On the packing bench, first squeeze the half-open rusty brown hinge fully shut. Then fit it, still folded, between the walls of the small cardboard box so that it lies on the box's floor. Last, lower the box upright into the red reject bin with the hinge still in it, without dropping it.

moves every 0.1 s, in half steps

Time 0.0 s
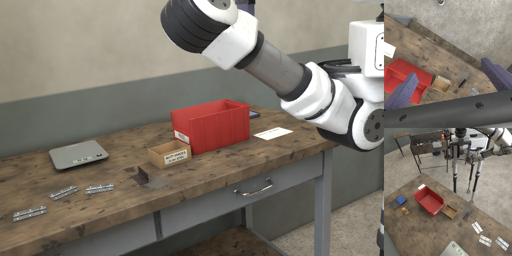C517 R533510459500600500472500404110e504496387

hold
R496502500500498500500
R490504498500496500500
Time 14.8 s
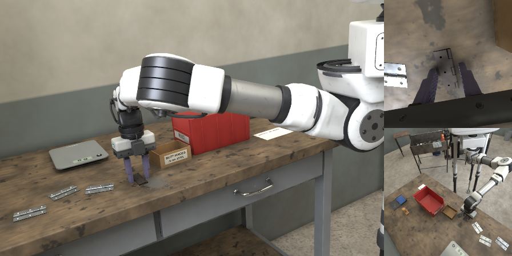C517 R454602475500600500588500548037e489522394

R500502500500500500497
hold
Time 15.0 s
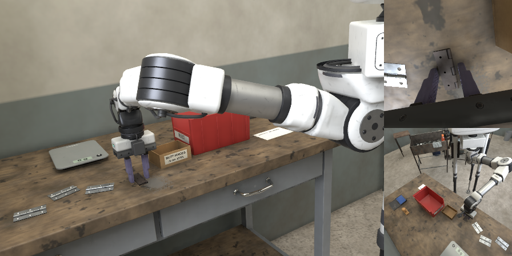C517 R454602475500600500588500548034e489522394

R500502498500500500497
hold
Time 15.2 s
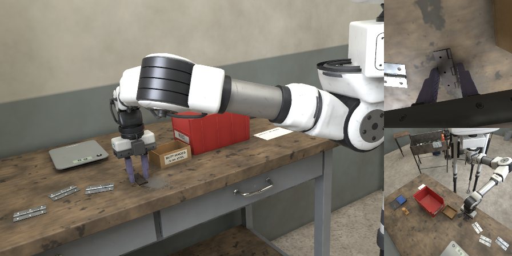C517 R454602475500600500588500548031e489522393

R500502498500500500497
hold
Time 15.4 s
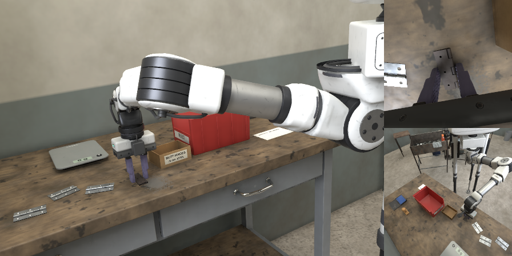C517 R454602474500600500588500548028e489522393

R498502500500500500497
hold
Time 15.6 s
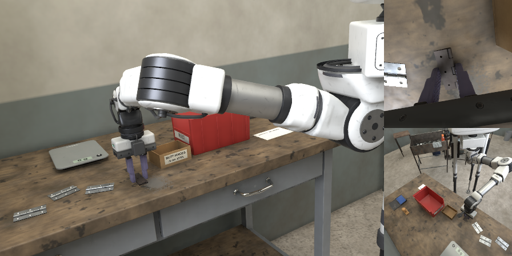C517 R454602474500600500588500548026e489522393

R500502500500500500497
hold
R500502500500500500497
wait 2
R500498502
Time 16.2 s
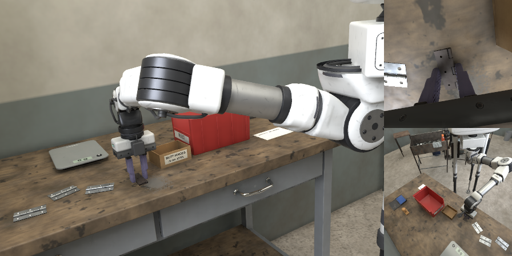C517 R454602474500600500588500548026e489522393

R500492502
R500484502
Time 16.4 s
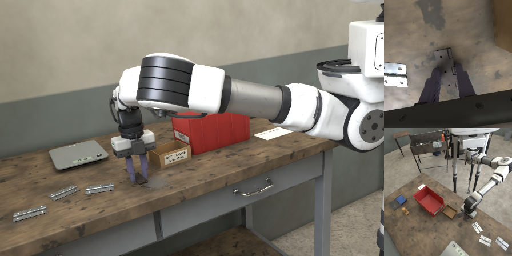C517 R454601475500600500588500548026e489522393

R500478500500498500500
R500474500500490500500
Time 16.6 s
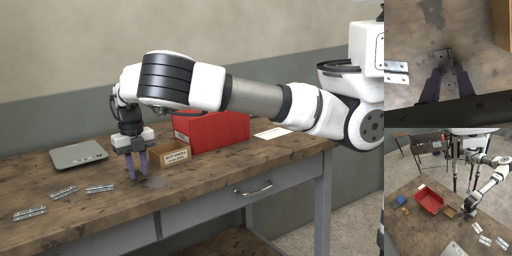C517 R454599475500600500587500549026e489521393

R500468502500478500500e502498494
R502464504500468500500e500506492
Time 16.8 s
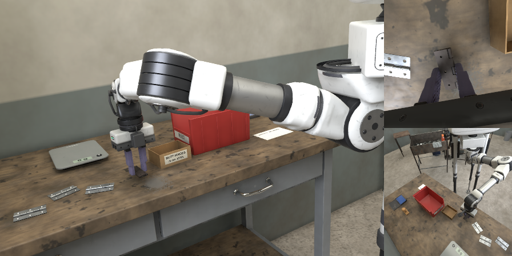C517 R454596475500600500583500556026e489520393

R504462504500464500500e500502496
R506462508500462500500e500498500
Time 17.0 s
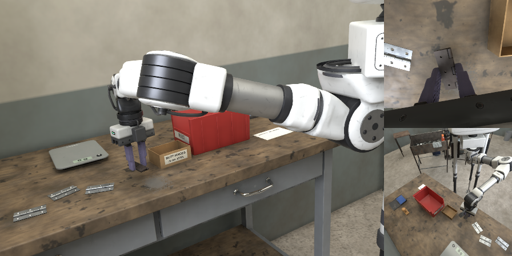C517 R454592475500600500575500566026e489521392

R508462512500462500500e498502504
R510466516500462500500e498498510
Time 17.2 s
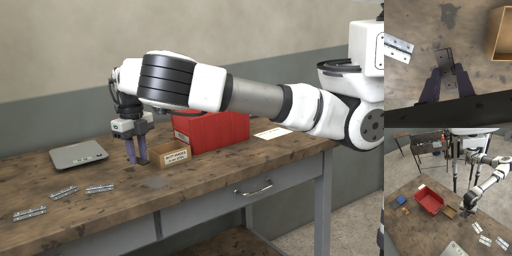C517 R455589476500600500568500574026e489521392

R512470520500462500500e502490514
R514472524500462500500e500494516
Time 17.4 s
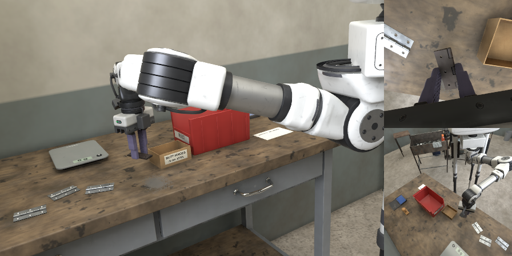C517 R456585479500600500554500584026e489520394

R518478526500462500500e496504516
R518482528500462500500e494504520
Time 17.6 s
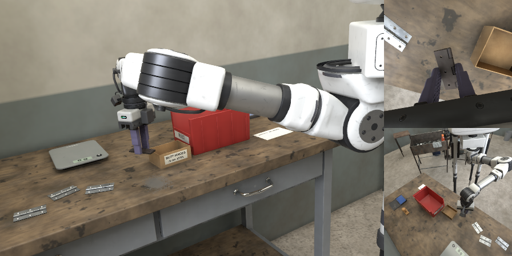C517 R458583481500600500546500589026e489520395

R520484532500462500500
R522486534500460500500
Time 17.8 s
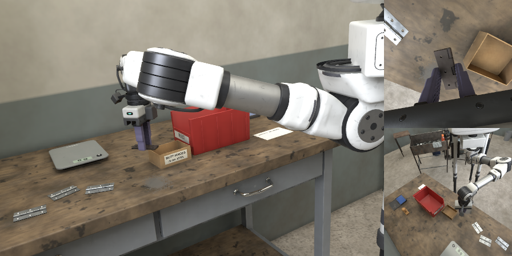C517 R460581485500600500530500595026e489520397

R522490538500462500500e496500530
R522496538500462500500e492516528
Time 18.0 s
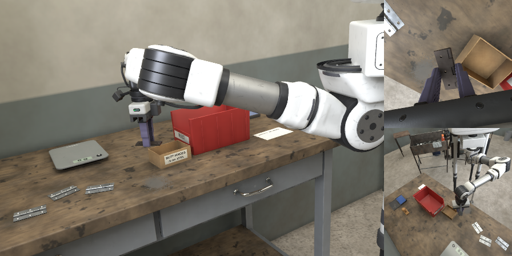C517 R462581488500600500517500599026e489519400

R524500538500462500497e492516530
R526502538500462500500
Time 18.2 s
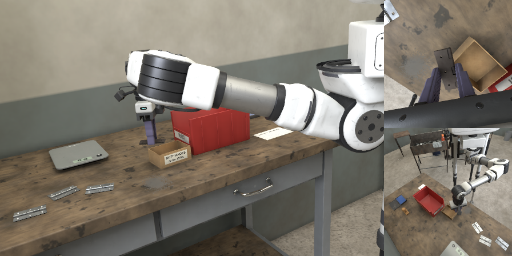C517 R464581491500600500507500600026e488521403

R526504538500462500500
R524508536500460500500
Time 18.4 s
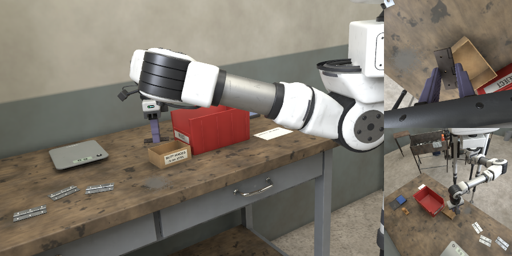C517 R467581495500600500493500600026e488521406

R524512536500460500500
R522512534500462500500
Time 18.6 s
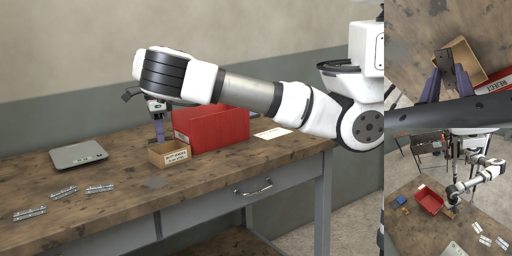C517 R469582498500600500479500598026e488520410

R522514532500464500500
R518514528500466500500
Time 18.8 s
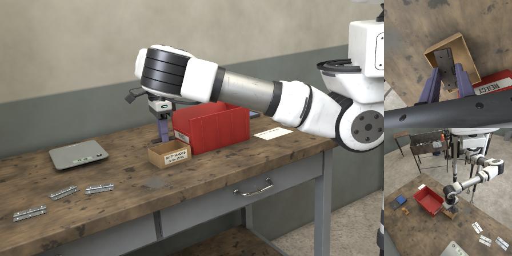C517 R471584502500600499467501594026e488520413

R514516522502470500500
R510514514500474500500
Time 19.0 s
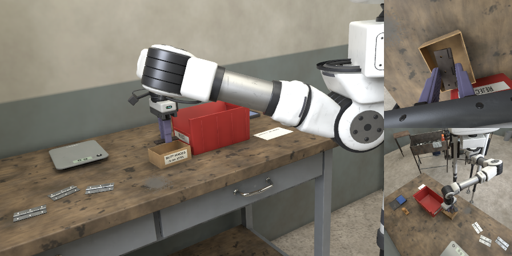C517 R473585504500600500457500590026e488520415

R506512506500478500500
R504508506500484500500
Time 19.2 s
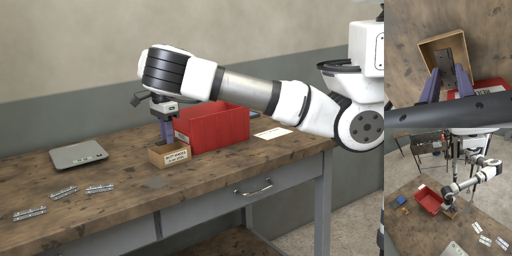C517 R474587505500600500448500586026e488520416

R502506504500490500500
R502504502500494500500
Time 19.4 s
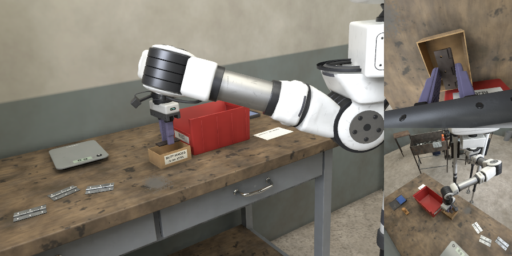C517 R474587505500600500446500584026e488520416

hold
hold
hold
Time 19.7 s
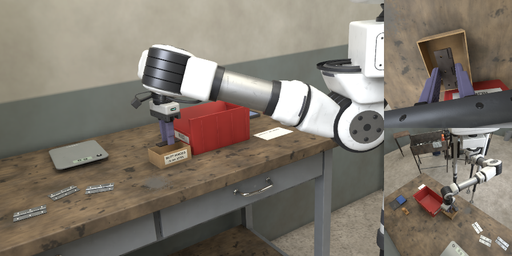C517 R474587505500600500445500583026e488520416

R500504500
R500508502
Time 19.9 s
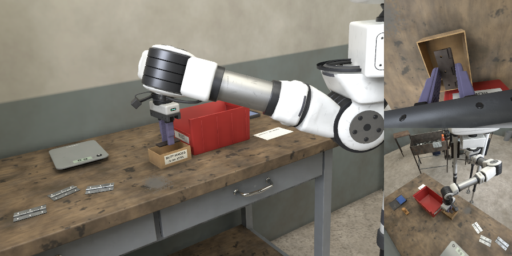C517 R474588505500600500445500584026e488520416

R500516502
R500522502
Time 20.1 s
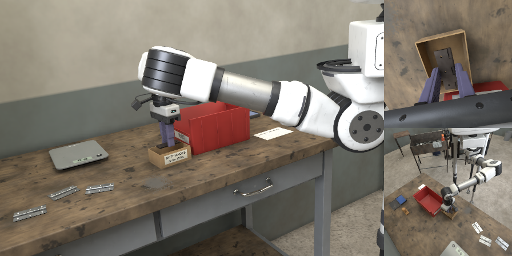C517 R474589505500600500445500584026e488521416

R500526500
R502526500
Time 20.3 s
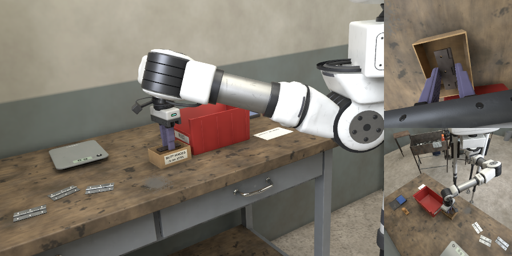C517 R474592505500600500445500584026e488522417

R500528500
R498530500
